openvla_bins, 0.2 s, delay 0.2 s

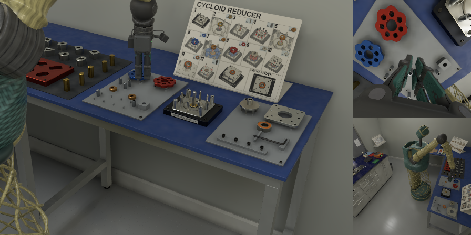R -116 -154 1544, -5 87 50, -2 50 -87, 11. Base. Camera 722, 5 -87 -50

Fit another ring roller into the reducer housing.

164 129 116 129 119 122 0 128 128 128
